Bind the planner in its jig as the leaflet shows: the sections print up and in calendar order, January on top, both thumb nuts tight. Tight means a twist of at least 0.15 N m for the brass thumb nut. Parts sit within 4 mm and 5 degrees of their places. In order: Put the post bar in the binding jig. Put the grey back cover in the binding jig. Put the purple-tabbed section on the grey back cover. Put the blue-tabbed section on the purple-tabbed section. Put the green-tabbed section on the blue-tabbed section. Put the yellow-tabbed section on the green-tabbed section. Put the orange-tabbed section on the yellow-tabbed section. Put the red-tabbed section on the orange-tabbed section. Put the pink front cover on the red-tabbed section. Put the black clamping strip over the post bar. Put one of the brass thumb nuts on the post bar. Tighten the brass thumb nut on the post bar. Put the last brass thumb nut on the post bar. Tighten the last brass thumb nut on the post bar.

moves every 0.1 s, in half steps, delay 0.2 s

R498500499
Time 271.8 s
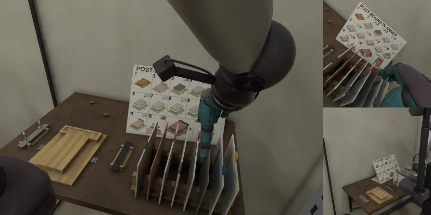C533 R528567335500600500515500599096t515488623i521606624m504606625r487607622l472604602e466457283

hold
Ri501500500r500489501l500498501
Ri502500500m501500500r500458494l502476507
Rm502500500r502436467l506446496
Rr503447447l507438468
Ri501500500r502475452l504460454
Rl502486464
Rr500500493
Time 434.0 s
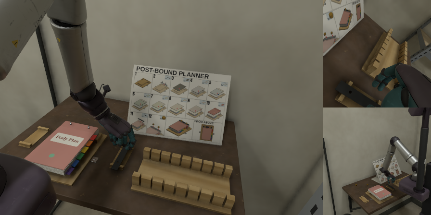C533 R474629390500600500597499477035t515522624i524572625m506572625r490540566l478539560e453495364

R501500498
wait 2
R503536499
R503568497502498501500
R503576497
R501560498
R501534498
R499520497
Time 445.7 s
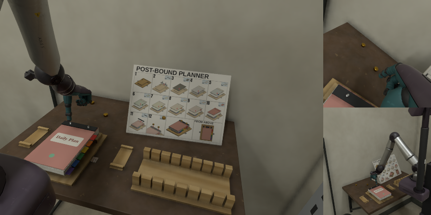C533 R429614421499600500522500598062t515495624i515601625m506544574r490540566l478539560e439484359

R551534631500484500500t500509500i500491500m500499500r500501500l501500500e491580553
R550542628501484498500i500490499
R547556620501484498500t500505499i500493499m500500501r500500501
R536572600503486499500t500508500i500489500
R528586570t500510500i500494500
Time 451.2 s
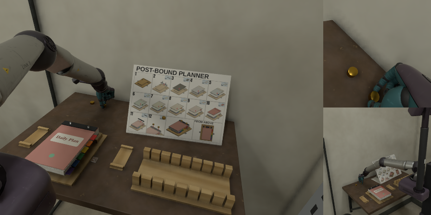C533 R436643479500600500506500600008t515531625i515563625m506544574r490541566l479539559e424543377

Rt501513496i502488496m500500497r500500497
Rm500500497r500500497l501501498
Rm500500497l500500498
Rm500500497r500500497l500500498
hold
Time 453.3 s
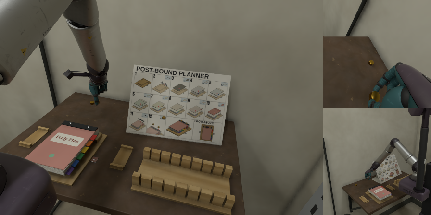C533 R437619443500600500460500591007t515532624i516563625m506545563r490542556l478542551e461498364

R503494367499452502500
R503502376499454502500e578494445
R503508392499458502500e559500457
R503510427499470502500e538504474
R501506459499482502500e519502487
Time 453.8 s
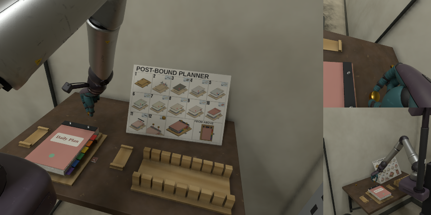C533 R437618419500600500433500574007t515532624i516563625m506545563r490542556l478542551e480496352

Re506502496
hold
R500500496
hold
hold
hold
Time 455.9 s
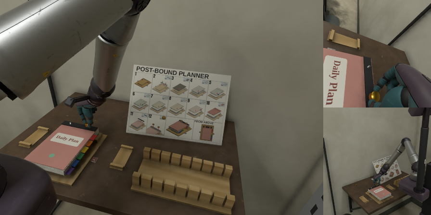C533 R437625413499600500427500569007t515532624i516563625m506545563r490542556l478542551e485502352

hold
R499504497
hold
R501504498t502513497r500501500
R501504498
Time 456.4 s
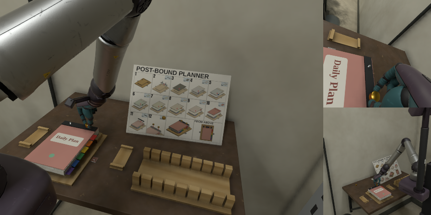C533 R437626413499600500427500569007t515532624i516562625m506545563r490542556l478542551e485503352

hold
R499502497
hold
hold
hold
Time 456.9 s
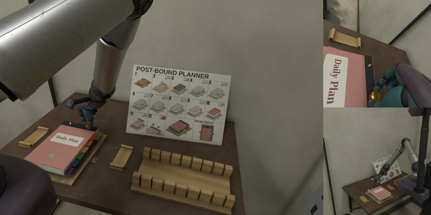C533 R437627413500600500427500569007t516532624i516562625m506545563r490543556l478542551e485503352

R499500497500542500500t502515495i501487496
R498500499500586500500t502517494i502485495
R499500497500622500500e586584460
R502500496500636500500
R502498496500642500500e540610503
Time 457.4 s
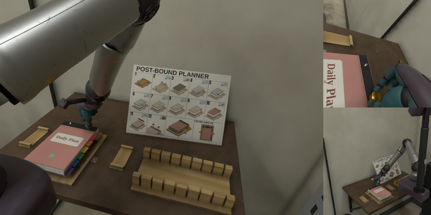C533 R436627413499600500462500592006t515532624i516562625m507545563r490543556l478542551e492508349

R502498496501644498500
R502498496501646498500e462584560
R502498496501646498500
R501498494501646498500e427572574
R501498494499644497500
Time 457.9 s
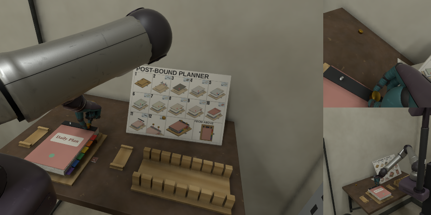C533 R437627414498600500553500585006t516532624i516562625m507545563r490543556l478542551e493526354

R501498494499644497500e418574564
R501498494499644497500
R499500493497644497500e420544550
R499500493496644498500e418510546
R499498493498642499500
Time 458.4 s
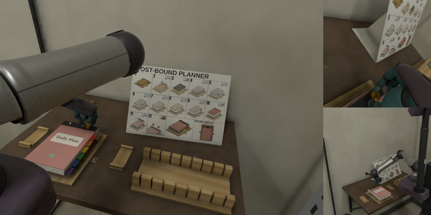C533 R437627414500600501599500514006t516532624i516562625m507545563r490543556l478542551e479539366

R498498495498642499500
R498500495500642500500e452500522
R497498497500642500500
R499498497500644500500
R499500497499636502500t500512496i501489496
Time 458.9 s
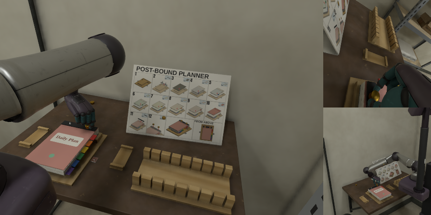C533 R437627413501600500561500420006t517532624i516562625m507545563r490543556l478542551e468539371

R499498497499600502500t500504499i501496499
R499498497499558502500t500499500i500501500
Rt500497500i500503500
Rt500496500i500505500
Rt498494500i499507500m500499505r500500503l500498504
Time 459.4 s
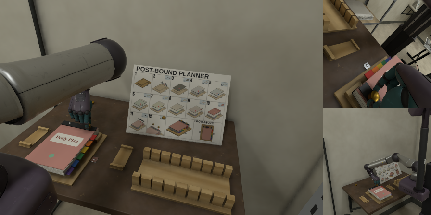C533 R437627413500600500512500401010t518529624i516564625m507545563r490543556l478542551e470543370

Rt497494500i499505501m500499506r500499504l500499503
Rt498496500m500500507r500498507l501498506
R501500498500492500500t499499500m500500506l501499504
R501500498500456500500m500500502r500500503l500500503
R501498498500412500500m500500502r500500502l500500502
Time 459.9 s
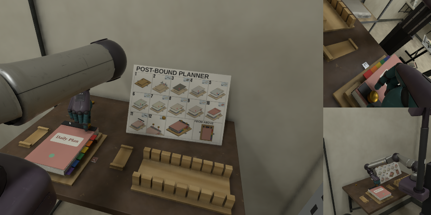C533 R437627413500600500511500401019t515523624i515570626m507544570r490541562l479539557e470543370

R501498498501376498500m500500502r500500502l500500502
R501496498501360498500
R501496498501354498500
R503496499500352500500m500500502r500499501e512444492
R501498498498352499500
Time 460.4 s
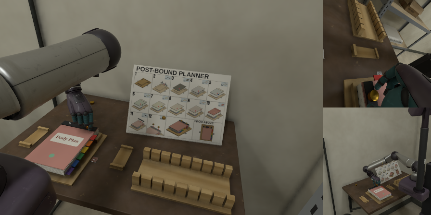C533 R437627413500600501575500434018t515523624i515570626m507544573r490541565l478539559e467536372

R501498498498352499500
R499498497501352498500
R500498496501352498500e550430463
R500498496500352500500
R501496494500352500500e569442446
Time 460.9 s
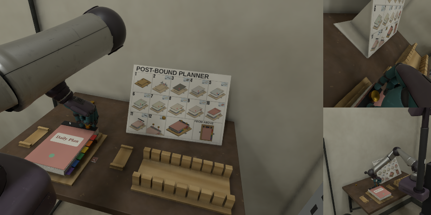C533 R437627414500600501596500527018t515523624i515570626m507544574r490540566l478539559e472523368

R500496496500352500500
R501496494500352500500
R502498496500352500500e569450430
R502498496500350500500
R502498496501350503500
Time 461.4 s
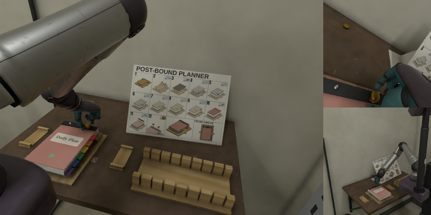C533 R436627414501600500520500598018t515523624i515570626m507544574r490540566l478539559e485511357

R503496497501352503500
R503496497501352503500
R505496498499352502500
R505498498499352502500e477514527
R505498498499352502500
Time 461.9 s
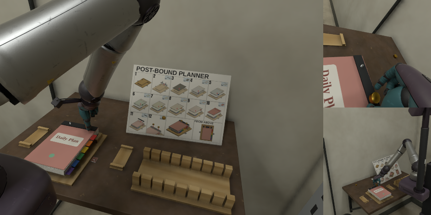C533 R436627414500600500428500569018t515523624i515570626m507544574r490540566l478539559e488505351

R505498498499352502500
R504496500499352502500
R504498500498352499500
R504498502498352499500t500505500i500493500
R501498503498352499500
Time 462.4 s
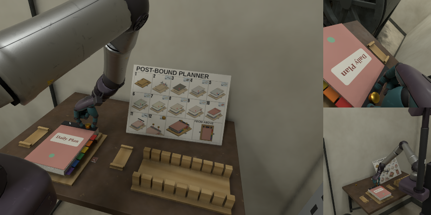C533 R437627413500600501401500486018t515523624i515570626m507544574r490540566l478539559e481513360

R501496503498360499500t500505500i501493500
R498496504498398499500t500504500i501493500
R498496504498442499500t500504500i501493500
R497496503498476499500t499499500
Rt500506498i501492497m500500499
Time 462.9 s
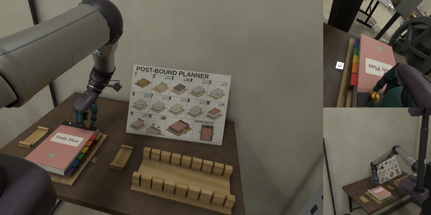C533 R437626413500600500443500418009t516529625i516562627m507544575r490540566l478539559e467522370

Rt500513496i502486494m500500497r500500497l501500498
Rt501519494i503482492
R500498500500508500500t500513496i502486495m500500497r500500497l501501497
R501498498502544501500t500510498i502489497m500500497r500500497
R501498498502588501500t500511497i502487496m500500497l501500498
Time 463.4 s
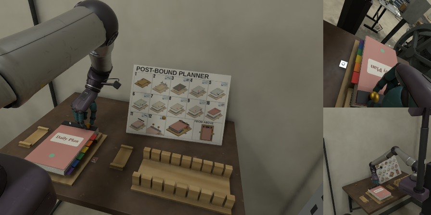C533 R437627413500600499445499416007t516530624i516561626m507544572r490540563l479540557e466523371

R501496498502624501500t500507498i501492497m500500497r500500497l500500498
R501496498500640500500m500500497r500500497l500500498e581446442
R501496498499648502500t501509498i501490497m500500497l500500498
R501496498499650502500t502511497i502488496m500500497r500501497l500501498
R503496499501650503500t502513497i502487496m500500497l500501498
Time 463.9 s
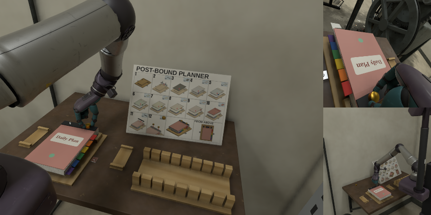C533 R437627414500600500404500474008t515529624i516561625m507544567r490540559l479540554e479515362

R503496499502650501500t502515496i502486495m500500497l500501498
R503496499502650501500t502517495i502484494m500501498r500501499
R503496497500650500500t502518495m500501498l500501499
R503496497501648498500i503484494r500501499e523496478
R503496497501648498500r500501499e515516496
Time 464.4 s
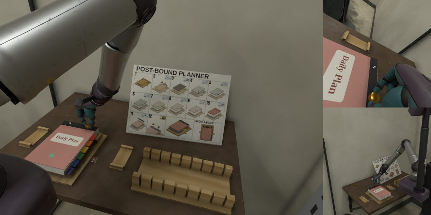C533 R436627414499600499427500568008t515529624i516560625m507545563r490541557l478541551e488506351

R504498495501648498500
R504498495501648498500
R502496496501648498500e457546555
R500496496499648497500
R500496496499648497500e429554569
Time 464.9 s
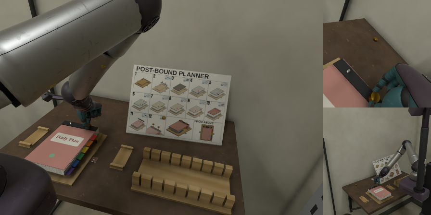C533 R437627414498600500527500596008t514530624i516560625m507545562r490542556l478542551e487511354

R500496496499648497500t504517495r499501500
R498496495499648497500e426566561
R497496497499648497500
R497498497499648497500
R496498498499648497500e449574536
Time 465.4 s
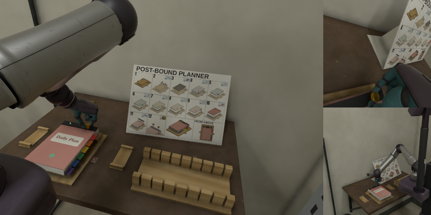C533 R437627414499600501592501539008t515530624i516560625m507545562r490543556l478542551e475521366

R496498498498648499500
R496498498498648499500
R497498497497648501500
R497498497497648501500e485546509
R499496497499648502500
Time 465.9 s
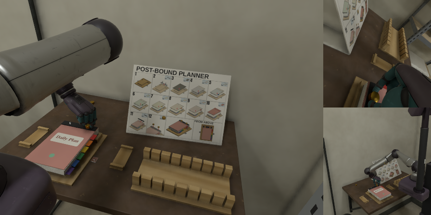C533 R437627414501600501583500444007t515530624i516561625m507545562r490543556l478542551e467535371

R499496497500642500500t502512497i501487496
R498496499500604500500t500504499i500496499
R499496497498562499500t499499500i500501500
Rt499497500i500503500
Rt499495500i500504500
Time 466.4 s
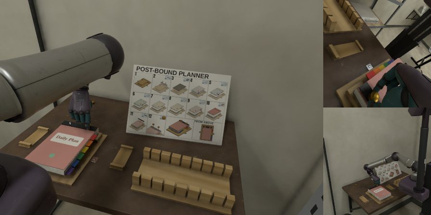C533 R437627414501600500514500401009t516530624i516562626m507545562r490543556l478542551e469541371

R501498498t500493500i500508500m500499505r500499502l501498503
Rt500496500i500506500m500499506r500498506l500499503
Rr500499504l500499504
Ri499500500m499500506r500499503l500499502
Rm499500506r500500502l501498504
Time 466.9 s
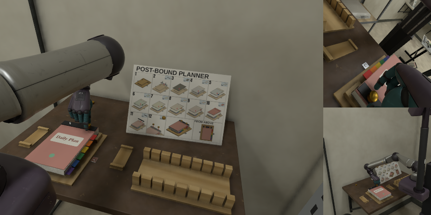C533 R437626414501600499510499401019t515523624i516570626m507544568r490541561l478541554e469541371

R501498498502492501500
R501498498502454501500r500500502l501499503
R501498498502412501500m500500501r500500502
R499498497500376500500r500500502l500500502
R499498497500360500500r500500502
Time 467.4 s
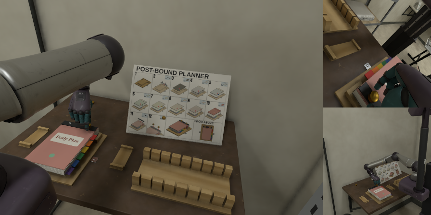C533 R437627414500600500528500404019t515523624i515570626m506544574r490541563l479539558e468540371

R501498498498354499500
R501498498499352497500
R501498498501352498500r500499501
R502498496501352498500
R502498496500352500500
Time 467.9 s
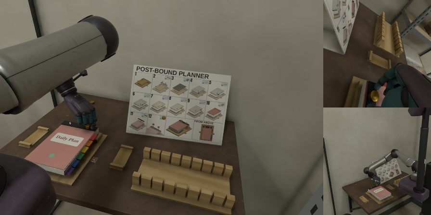C533 R437627414500600500595500468018t515523624i515570626m506544574r490541566l478539560e466529371

R500498496498352499500e550434463
R500498496500352500500
R500498496500352500500
R500498496500352500500e571444440
R501498494500352500500
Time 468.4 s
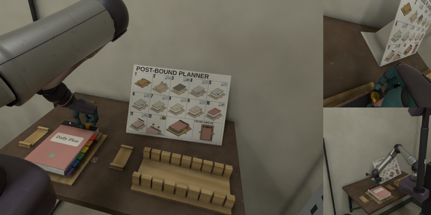C533 R437627414500600500578500563018t515523624i515570626m506544574r490540566l478539560e475515364

R501498494500352500500
R501498494502352501500e562462436
R501498494501352503500
R503498497501352503500
R505498498499350502500
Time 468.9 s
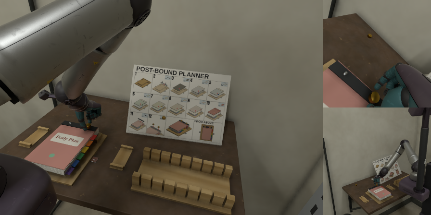C533 R436627414500600500480500598018t515523624i515570626m506544574r490540566l478539560e486506353

R505498498500352500500e503508503
R506498496500352500500
R505498498499352502500
R504498500499352502500
R504498500497352501500e450562561
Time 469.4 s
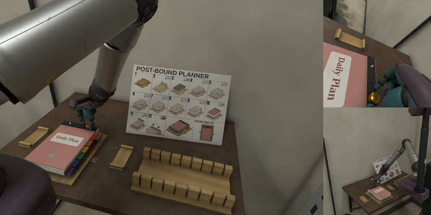C533 R436627413500600501410500545018t515523624i515570626m506544574r490540566l478539560e487507353

R504498502497352501500
R504496502498352499500t500505500i500493499
R501496503498352499500
R499496502498360499500i500493500
R499498502498398499500t499505500i500495500
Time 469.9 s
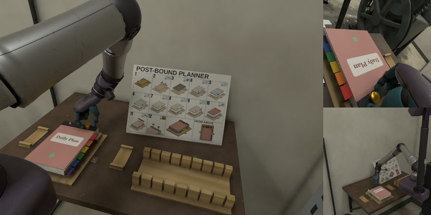C533 R437627413500600501414500448013t515526624i515565625m506544574r490540566l478539560e476519365

R499498502498442499500t500504500i501495500
R499498502498476499500t499500500i501494500
Rt500505498i501493498r500500499l501500499
Rt501512496i502486495m500500497r500500497l501501498
Rt502518495i503482493l501501497
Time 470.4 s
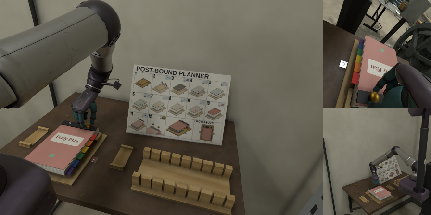C533 R437626413500600499446500416009t515528625i516562626m506544574r490540566l478539560e467523370

R500498500500508500500t501517495m500500497r500500497
R500496500502544501500t501517495m500500497r500500497l501500497
R501496498502588501500m500500497r500500497
R501496498502624501500i502482493m500500497r500500497l500500498
R501496498499640502500m500500497r500501497l500500498
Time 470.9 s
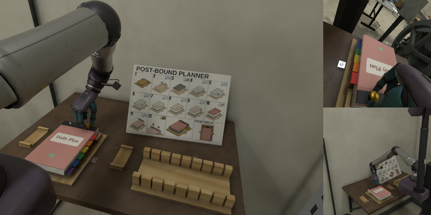C533 R437627414501600500432500427007t515530624i516561626m506544569r490540561l479540555e470522369

R501496498499646502500
R501496498501650503500i503483494m500500497r500501497l500501498
R501496498502650501500
R501496498502650501500m500500497r500501498l500501498
R501496498502650501500
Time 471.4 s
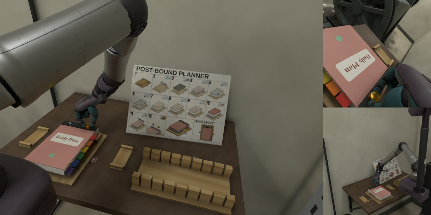C533 R436627414500600500403500524007t515530624i516560625m506544565r490541557l478541552e485511356

R502496496502650501500
R503496497500650500500t503517495m500501499r500501499l500501499e509484484
R502496496500648500500
R502496495501648498500
R502496495501648498500
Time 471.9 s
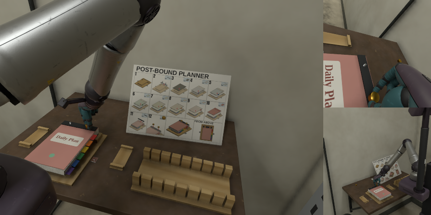C533 R437627414499600500459500591008t515529624i516560625m506545563r490542556l478542551e489506351

R501496494501648498500
R500496496501648498500
R497496497499648497500e425548569
R497496497499648497500
R495496496499648497500
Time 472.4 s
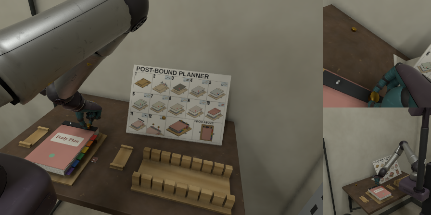C533 R437627414499600501554500584008t515530624i516560625m506545563r490542556l478542551e480512360

R495496496499648497500
R495496496498650499500e443568542
R495496496498650499500
R495498498498650499500
R496498498498648499500
